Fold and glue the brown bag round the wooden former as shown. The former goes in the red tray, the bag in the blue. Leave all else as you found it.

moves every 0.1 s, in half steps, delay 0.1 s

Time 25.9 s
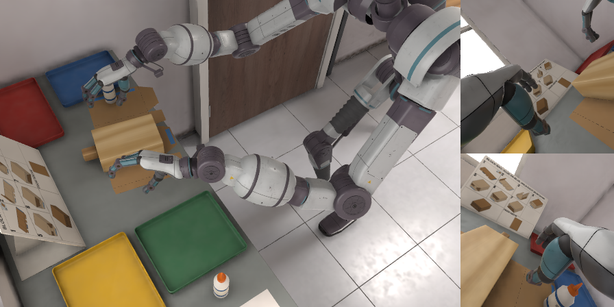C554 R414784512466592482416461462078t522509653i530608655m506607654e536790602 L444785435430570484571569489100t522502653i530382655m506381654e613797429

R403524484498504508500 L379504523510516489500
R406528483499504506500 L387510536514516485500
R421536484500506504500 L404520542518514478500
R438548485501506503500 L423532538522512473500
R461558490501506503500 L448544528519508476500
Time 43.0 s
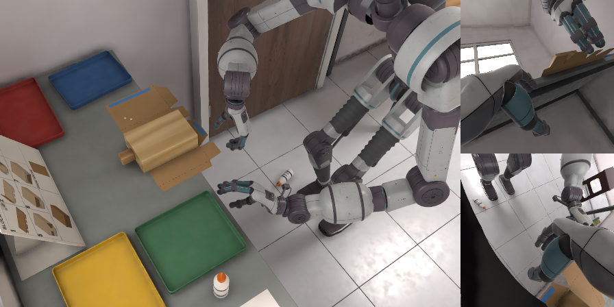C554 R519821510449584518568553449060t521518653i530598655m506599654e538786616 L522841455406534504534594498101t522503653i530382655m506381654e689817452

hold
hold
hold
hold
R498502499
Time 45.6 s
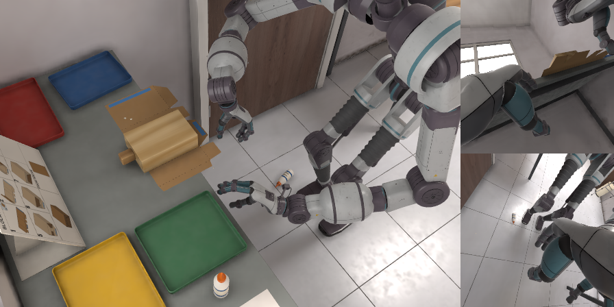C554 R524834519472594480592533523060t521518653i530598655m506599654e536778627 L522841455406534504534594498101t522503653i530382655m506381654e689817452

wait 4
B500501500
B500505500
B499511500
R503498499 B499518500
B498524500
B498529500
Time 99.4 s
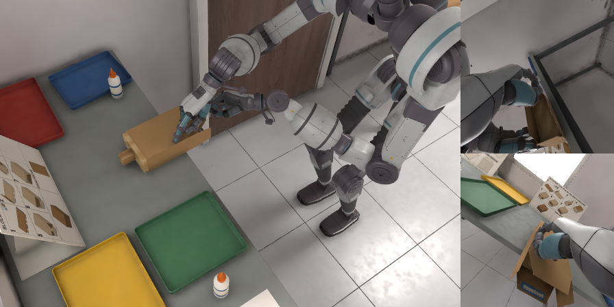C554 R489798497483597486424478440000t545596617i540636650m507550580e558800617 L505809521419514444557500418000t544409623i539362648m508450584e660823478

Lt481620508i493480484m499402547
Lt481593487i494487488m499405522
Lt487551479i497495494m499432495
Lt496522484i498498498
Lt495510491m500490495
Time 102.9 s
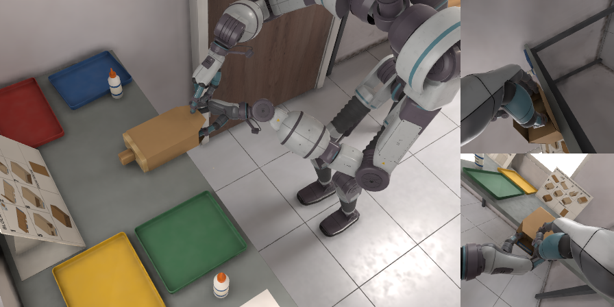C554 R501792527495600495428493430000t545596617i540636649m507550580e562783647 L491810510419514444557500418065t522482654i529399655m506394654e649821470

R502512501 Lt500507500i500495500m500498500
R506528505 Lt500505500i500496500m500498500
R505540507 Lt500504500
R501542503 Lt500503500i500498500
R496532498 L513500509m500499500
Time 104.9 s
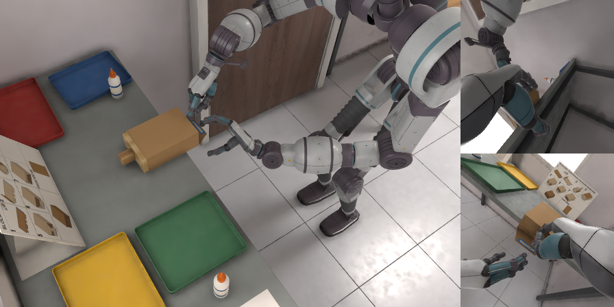C554 R498802525495600495428493430000t545596617i540635651m507550580e564787645 L503833513402515486521581445100t521502654i530382655m506382655e673823493

L476506490555520507500
L481480502557524501500
Ri501504498 L488462510555520498500
L493456514550512498500
L494458513535506497500e497500505
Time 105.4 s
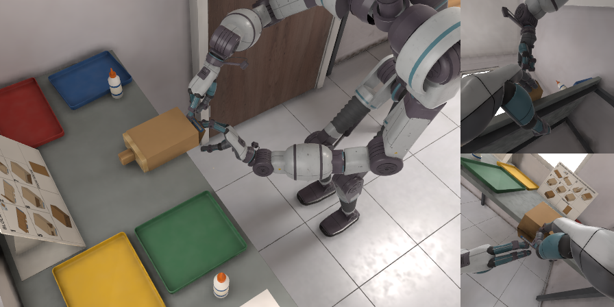C554 R498802525495600495429493430000t545596617i540635650m507550580e564786645 L499830514402514511513598487100t521502654i530382655m506382655e663823487

L490464502516502499500e495500487
R500486500 L490478493e495500484
R505466503 L494490495e495500496
R500450496i499503498 L496496498e498500499
R488446479499500502500
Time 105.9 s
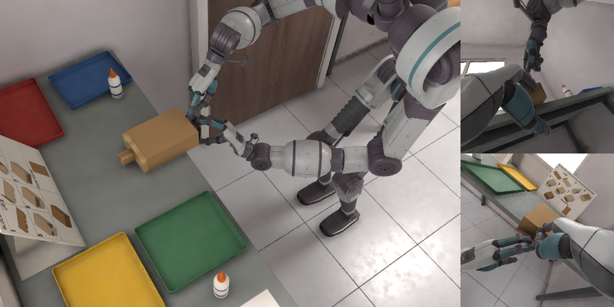C554 R498797525495600495429493430000t545596617i541637649m507550580e562785645 L497823514402514515514599498100t521502654i530382655m506382655e662823487

R467452459500488500500 L496498498
R445462444504466497500i500501500 L492494494
R426472437506450496500i500498501e406470436 L487490489
R416478430506444496500e406472418 L486490488
R414486425504444497500i500498501e413476406 L487492489
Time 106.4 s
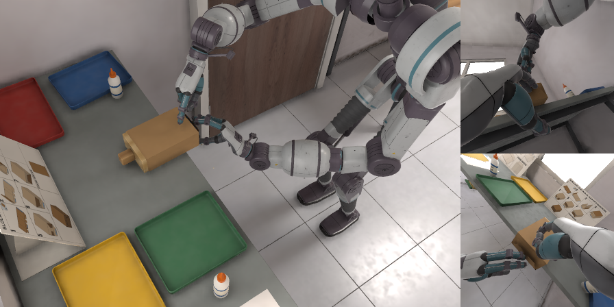C554 R486788514497600497448496415000t545596617i540638649m507550580e546781634 L495822513402514514514599498100t521502654i530382655m506382655e661823486

R411490423503444499500e418474400 L490494493
R413496424502444501500e426474392 L492498494
R412498426500444500500 L490498493
R414504426499444502500 L492500494
R414506426499444502500
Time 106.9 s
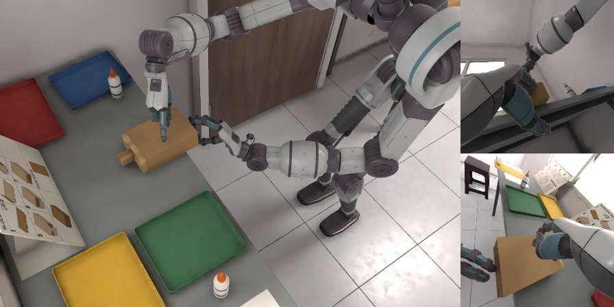C554 R464786495500600499496499400000t545596617i540636649m507550580e525774608 L492820511402514514513599498099t521502654i530382655m506382655e658823485

R416508426500444504500
R416506426499444506500 Lm499499500
R422506428500448509500
R429502436500452509500
R441502447500458509500
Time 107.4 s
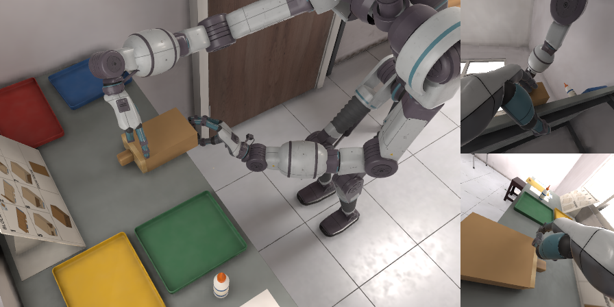C554 R440788475497600496548498412000t545596617i540636649m507550580e508755567 L492821511402513514513599498100t521502654i530382655m506382655e658823485

R464500469501474507500
R487500489
hold
hold
hold
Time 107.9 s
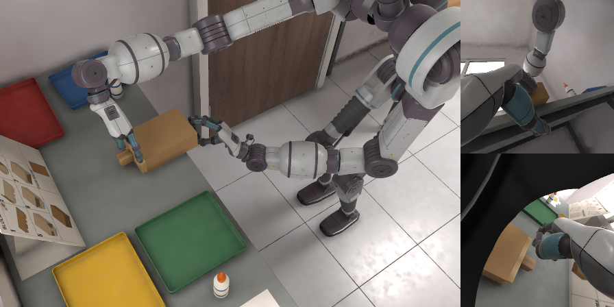C554 R435788471494600496557500418000t545596617i540636649m507550580e506748558 L492821511402514514513599497100t521502654i530382655m506382655e658823485

hold
hold
R500502500 Lm499499500
hold
hold
hold
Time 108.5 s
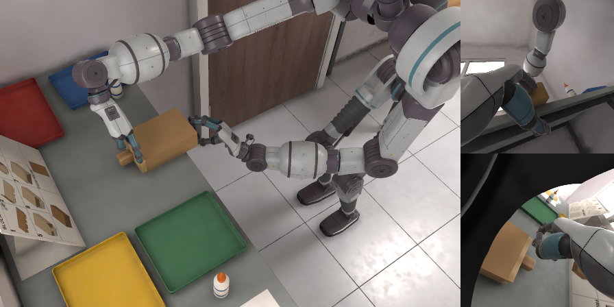C554 R435788471494600496557500418000t545596617i540636649m507550580e506748558 L492821511402514514513599497100t521502654i530382655m506382655e658823485

Lm499499499
Rt499490511i498499501m500499506
Rt494459532i495496503m500504534
Rt489430538i492495504m499528563
Rt480406524i492493503m499564564
Rt483427507i495496502m499575541 Lm500500501
Rt487456496m499547513
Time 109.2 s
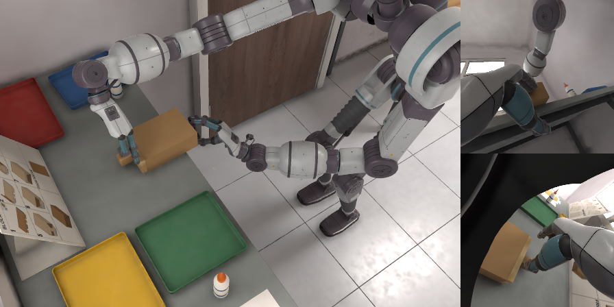C554 R435788471494600496557500418091t527504656i531627654m506603654e506748558 L492821511402514514513599498100t521502654i530382655m505381654e658823485

Rt494482496m500519501
Rm500511499 L498500499
hold
hold
hold
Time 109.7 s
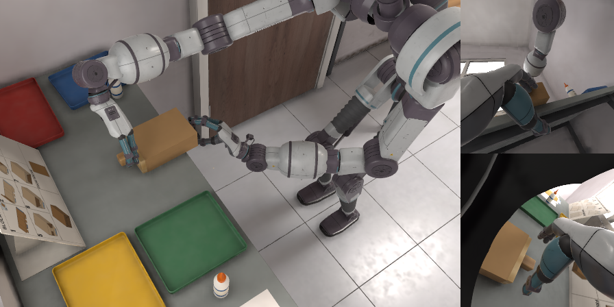C554 R435788471494600496557500418119t521486652i530630653m506630655e506748558 L492820511402513514513599498100t521502654i530382655m506382654e658823485

L498500499501500498500
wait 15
Lm499500501
hold
hold
hold
hold
hold
Lm499499500
hold
hold
Lm499499499
hold
hold
hold
hold
hold
hold
hold
Lm500500501
hold
hold
hold
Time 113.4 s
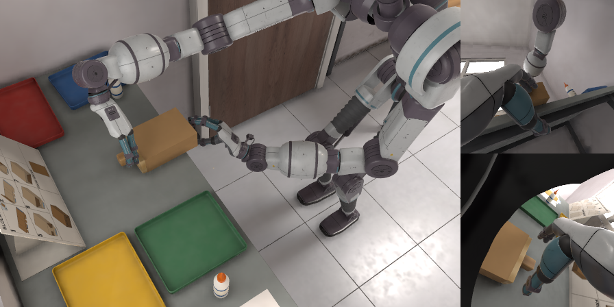C554 R435788471494600496557500418119t521486652i530630653m506630655e506748558 L492820511402514514514599498100t521502654i530382655m506382654e658823485

Lm499500500
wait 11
Lm499500500
Lm499500499
hold
hold
hold
L500500500
hold
Lm500500501
hold
hold
hold
hold
hold
R496508500t500507502i499495501m500499500
R493520501t500511502i499492501m500495500
R495534502t500513501i500490501m500492500
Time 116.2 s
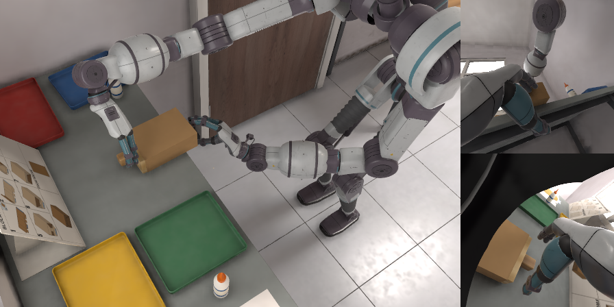C554 R435789471494600496557500418119t521489652i530627654m506630655e506748558 L492820511402514514514599498100t521502654i530382655m506382655e658823485

R498544499t500512500i500490500m500489500
R501544498t500510500i500490500m500489500
R501540498t500510500i500489500m500489500
R500530500t500511500i500489500m500489500
R500524500t500512500i500489500m500489500
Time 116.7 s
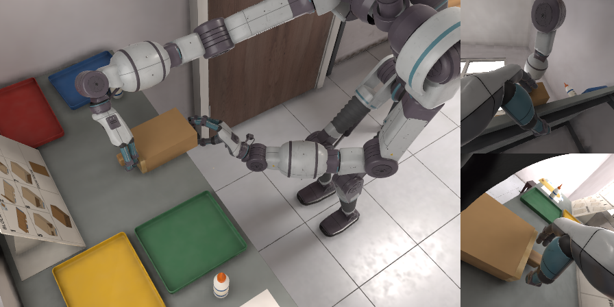C554 R434799471494600496557500418084t521508653i530610655m506614654e508751556 L492820511402514514514599498100t521502654i530382655m506382655e658823485

R499518502t500511500i500489500m500489500
R500514500t500510500i500489500m500489500
R500508500t500508500i500490500m500489500
R500506500t500507500i500495500m500489500
Rt500508500i500495500m500488500
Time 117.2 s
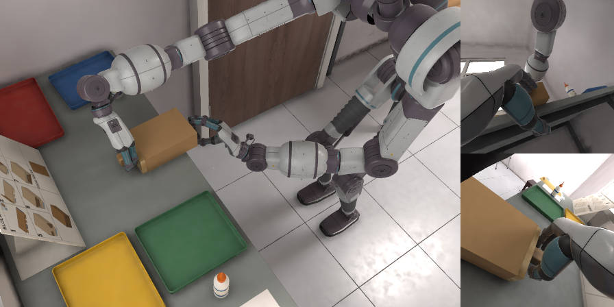C554 R434803471494600496557500418052t521523653i530593655m506597655e508752555 L492820511402514514514599498100t521502654i530382655m506382655e658823485

Rt500509500i500493500m500488500
R500502500t500510500i500490500m500489500
Rt500510500i500489500m500489500
Rt500510500i500489500m500499500
Rt500502499i500498499m500498499
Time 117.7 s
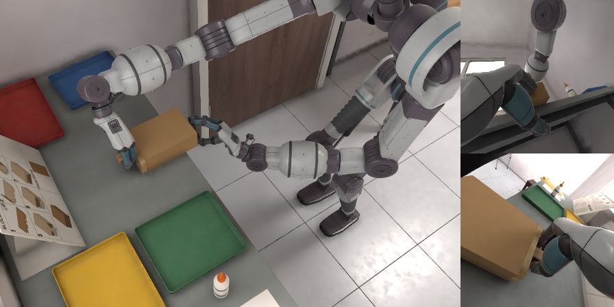C554 R435803471494600496557500418028t521534654i530582655m506582656e508752555 L492820511402514514514599498100t521502654i530382655m506382655e658823485

Rt501509497i500495498m500496498 L496500498
R498504499t502515495i500491496m500493497 L495500497
Rt502518495i500489497 L494500495
Rt502518495i500488497m500492498 L492500494
Rm500492498 Lm499499500
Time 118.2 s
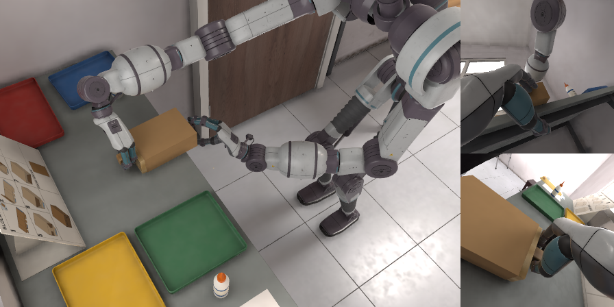C554 R434803471494600496557500418027t521535653i530582654m506582654e508752555 L492820511402514514513599498099t521502654i530382655m507382654e657823484

hold
Rt502518495
Lm498498501
hold
Lm497498501
Lm497498500
hold
hold
hold
Lm497497500
hold
hold
hold
hold
hold
hold
hold
hold
hold
hold
hold
hold
hold
Lm498497501
hold
hold
hold
hold
Lm498496500
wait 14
Lm498496500
Lm498496499
Rt503518495 L496498498t500502500i500498500m498494499
L505494507
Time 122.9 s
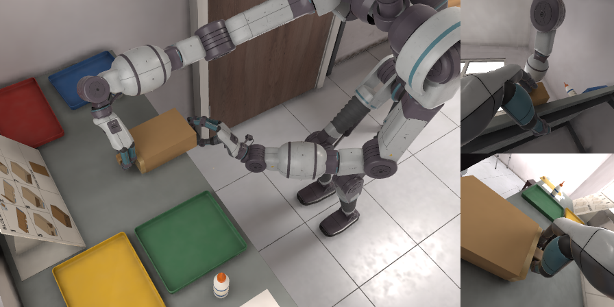C554 R434803471494600496557500418027t521535653i530581654m506582655e508752555 L491821511402514514513599497100t521502654i530382655m506382654e657823484

L514486516t500502500m498493500
L516466517t500502500i500499500m499497500
L509448509m501502501
L496440498m502503501
L482446487t500499500i500501500
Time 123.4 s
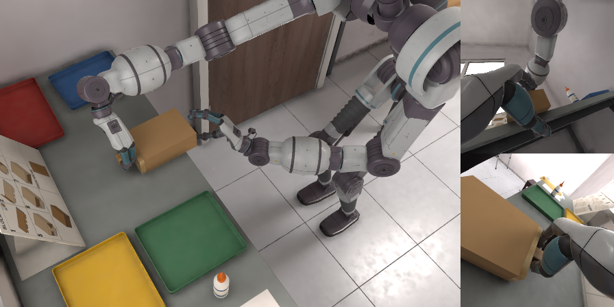C554 R434803471494600496557500418027t521534653i530581654m506582655e508752555 L494813513402514514514599498107t521505653i530379655m504376654e660823486

L457464461t500499500i500501500m501500500
L438484441t500495501i500503501m500501500
L445496449t500498500i500502500m500502500
L468500473t500497500i500504500m500504500
L490502493t500498499i500502499m500504499
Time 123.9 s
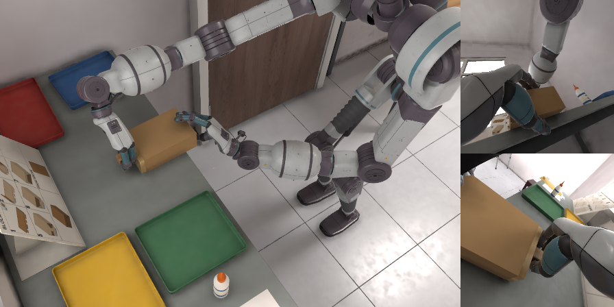C554 R434804471494600496557500418026t522534653i530581654m506582655e508752555 L482807503402514515514599498101t521502654i529382655m506379655e650822479

Lt500498500i500502500m500504500
L500500500t500497500i500501500m500501500
Lt500491501i500506501m500504501
Lt500498500i500502500m500503500
Lt500497500i500505500m500506500
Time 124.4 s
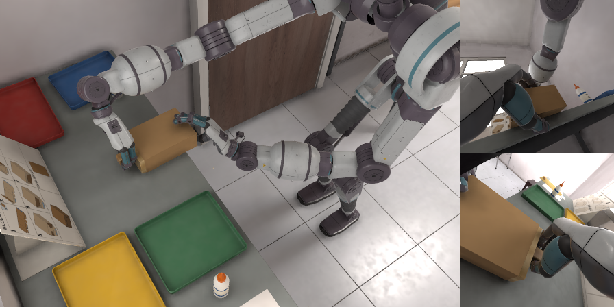C554 R434803471494600496557500418026t521534653i530581654m506582655e508752555 L482807503402514514514599498088t522495654i529388655m506385655e649822478

Lt500496499i500506499m500508499
Lt500491500i500509500m500510500
Lt500491500i500510500m500511500
Lt500490500i501500500m500511500
Lt500501500i500501500m500501500
